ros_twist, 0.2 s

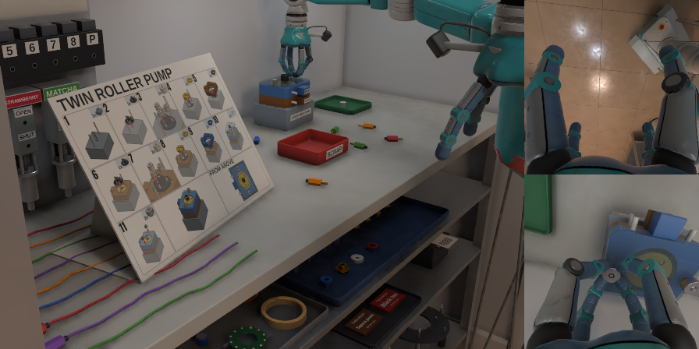R 402 -736 133, -1 -1 -100, 99 16 -1, 13, tips 0 -14 122, 14 0 122, 0 13 122, -13 0 122. L 419 280 265, 0 0 -100, 0 -100 0, 126, tips 0 73 123, 73 0 123, 0 -73 123, -73 0 123. Base. Camera 808 846 484, -18 -91 -37, -98 19 1

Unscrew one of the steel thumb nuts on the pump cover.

right_twist: {linear: {x: 0.001, y: 0.002, z: 0.001}, angular: {x: 0.04, y: 0.03, z: 2.01}}
right_gripper: {position: 0.000}
right_thumb: {thumb_x: 0.000, thumb_y: 0.000, thumb_z: 0.000}
right_index: {index_x: 0.000, index_y: 0.000, index_z: 0.000}
right_middle: {middle_x: 0.000, middle_y: 0.000, middle_z: 0.000}
right_ring: {ring_x: 0.000, ring_y: 0.000, ring_z: 0.000}
left_twist: {linear: {x: 0.000, y: 0.000, z: 0.000}, angular: {x: 0.00, y: 0.00, z: 0.00}}
left_gripper: {position: 0.126}
left_thumb: {thumb_x: 0.000, thumb_y: 0.000, thumb_z: 0.000}
left_index: {index_x: 0.000, index_y: 0.000, index_z: 0.000}
left_middle: {middle_x: 0.000, middle_y: 0.000, middle_z: 0.000}
left_ring: {ring_x: 0.000, ring_y: 0.000, ring_z: 0.000}
cmd_vel: {linear: {x: 0.000, y: 0.000}, angular: {z: 0.00}}
